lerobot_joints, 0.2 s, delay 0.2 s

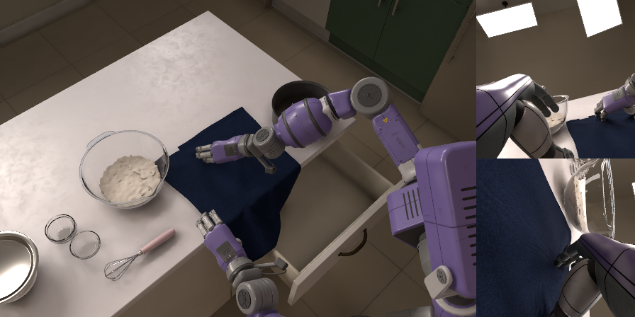R joints -20 119 20 93 -147 27 -137, 608 -490 916, 28 -60 -75, 93 37 4, 95, tips 16 -9 122, 21 95 126, 4 107 125, -12 107 122. L joints 101 18 -72 94 -140 28 -127, 576 -184 1031, 19 -69 -70, -64 45 -62, 60, tips 15 -9 125, 21 -84 125, 4 -85 125, -12 -85 121. Torso joints 375. Camera 510 310 2047, 3 -57 -82, -100 -5 0
{"right_j1.pos": -20.0, "right_j2.pos": 119.2, "right_j3.pos": 19.9, "right_j4.pos": 93.0, "right_j5.pos": -147.3, "right_j6.pos": 26.7, "right_j7.pos": -137.4, "right_grip.pos": 99, "right_thumb_x.pos": 16.5, "right_thumb_y.pos": -9.1, "right_thumb_z.pos": 122.2, "right_index_x.pos": 20.8, "right_index_y.pos": 94.5, "right_index_z.pos": 126.4, "right_middle_x.pos": 4.2, "right_middle_y.pos": 106.6, "right_middle_z.pos": 125.0, "right_ring_x.pos": -12.1, "right_ring_y.pos": 107.1, "right_ring_z.pos": 122.0, "left_j1.pos": 100.9, "left_j2.pos": 18.1, "left_j3.pos": -71.7, "left_j4.pos": 94.2, "left_j5.pos": -139.6, "left_j6.pos": 27.6, "left_j7.pos": -127.4, "left_grip.pos": 62, "left_thumb_x.pos": 15.2, "left_thumb_y.pos": -9.5, "left_thumb_z.pos": 124.6, "left_index_x.pos": 21.2, "left_index_y.pos": -84.0, "left_index_z.pos": 125.2, "left_middle_x.pos": 4.0, "left_middle_y.pos": -84.8, "left_middle_z.pos": 124.9, "left_ring_x.pos": -12.5, "left_ring_y.pos": -84.9, "left_ring_z.pos": 121.4, "t1.pos": 374.6}

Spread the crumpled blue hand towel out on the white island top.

{"right_j1.pos": -23.2, "right_j2.pos": 120.3, "right_j3.pos": 21.1, "right_j4.pos": 88.8, "right_j5.pos": -148.5, "right_j6.pos": 25.0, "right_j7.pos": -136.5, "right_grip.pos": 97, "right_thumb_x.pos": 18.5, "right_thumb_y.pos": -8.2, "right_thumb_z.pos": 122.4, "right_index_x.pos": 21.8, "right_index_y.pos": 94.0, "right_index_z.pos": 126.6, "right_middle_x.pos": 4.2, "right_middle_y.pos": 105.9, "right_middle_z.pos": 125.2, "right_ring_x.pos": -12.1, "right_ring_y.pos": 106.3, "right_ring_z.pos": 121.9, "left_j1.pos": 101.0, "left_j2.pos": 17.8, "left_j3.pos": -71.9, "left_j4.pos": 93.8, "left_j5.pos": -139.4, "left_j6.pos": 27.4, "left_j7.pos": -127.6, "left_grip.pos": 63, "left_thumb_x.pos": 15.2, "left_thumb_y.pos": -9.0, "left_thumb_z.pos": 124.2, "left_index_x.pos": 21.3, "left_index_y.pos": -84.5, "left_index_z.pos": 125.3, "left_middle_x.pos": 4.0, "left_middle_y.pos": -84.8, "left_middle_z.pos": 124.9, "left_ring_x.pos": -12.5, "left_ring_y.pos": -84.8, "left_ring_z.pos": 121.1, "t1.pos": 374.4}
